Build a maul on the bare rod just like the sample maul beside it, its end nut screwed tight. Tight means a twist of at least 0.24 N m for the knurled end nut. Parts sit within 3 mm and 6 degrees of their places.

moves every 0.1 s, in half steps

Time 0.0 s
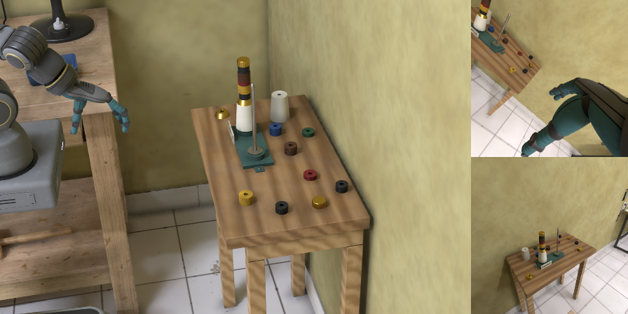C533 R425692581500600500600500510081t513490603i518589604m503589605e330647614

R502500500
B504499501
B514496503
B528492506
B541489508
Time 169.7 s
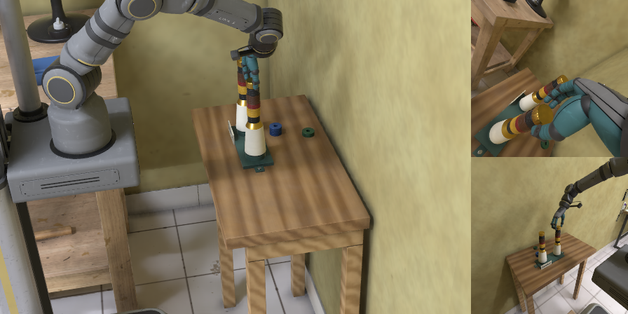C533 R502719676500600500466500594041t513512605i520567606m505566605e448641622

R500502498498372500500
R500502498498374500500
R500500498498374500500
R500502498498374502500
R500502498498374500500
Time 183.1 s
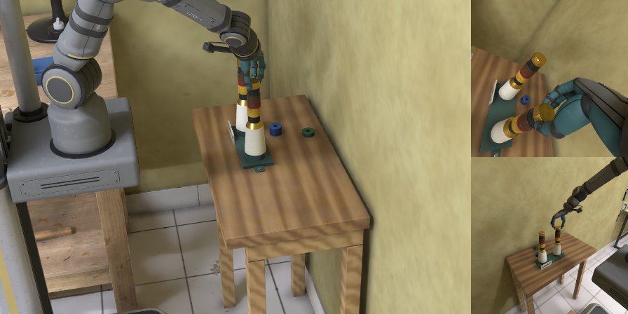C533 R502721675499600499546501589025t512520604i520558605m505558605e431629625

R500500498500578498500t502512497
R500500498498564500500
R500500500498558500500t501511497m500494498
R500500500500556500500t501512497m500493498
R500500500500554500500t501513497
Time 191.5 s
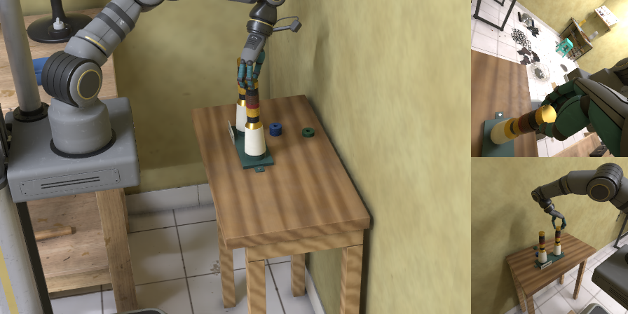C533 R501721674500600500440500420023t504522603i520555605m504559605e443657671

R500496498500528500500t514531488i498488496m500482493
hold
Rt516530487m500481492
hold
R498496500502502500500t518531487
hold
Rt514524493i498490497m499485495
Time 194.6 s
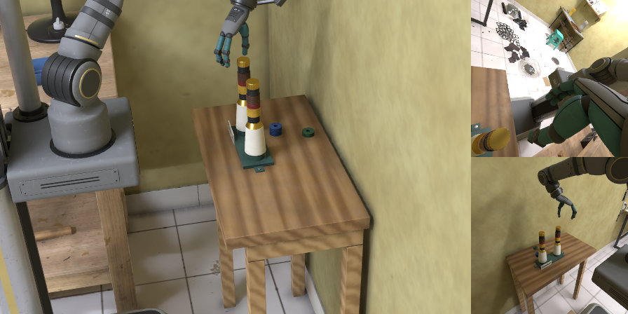C533 R489699669501600501433501426057t512504604i520574605m505574605e432641665

R453486477
R477496489
hold
hold
R500500498
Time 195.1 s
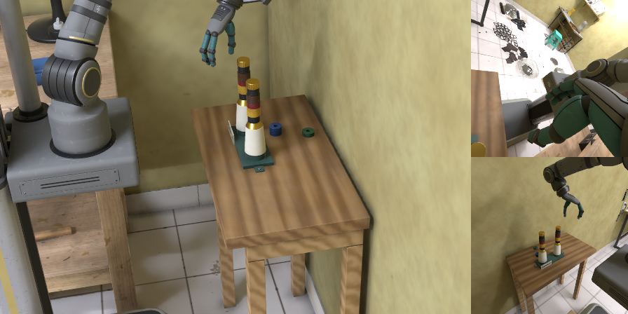C533 R482697666500600500433500426057t513504604i520574605m505574605e427636662

hold
hold
hold
hold
hold
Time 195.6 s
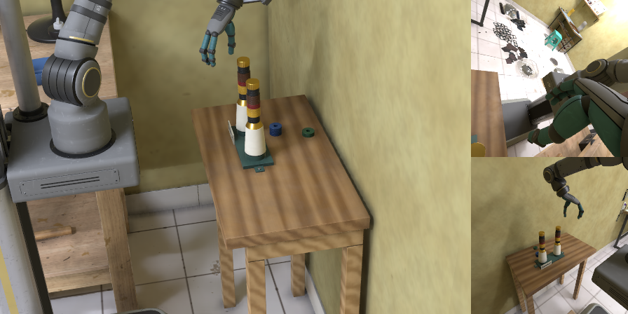C533 R482697666500600500433500426057t513504604i520574605m505574605e427636662

hold
hold
hold
hold
hold
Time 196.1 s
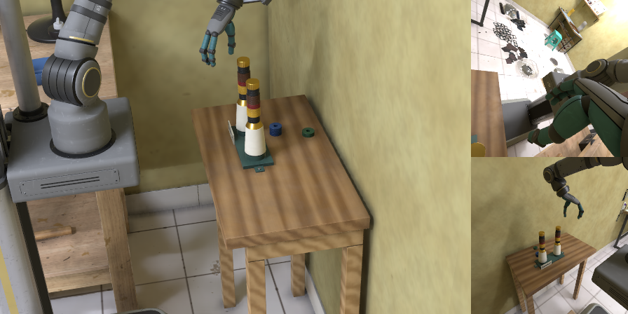C533 R482697666500600500433500426057t513504604i520574605m505574605e427636662

done
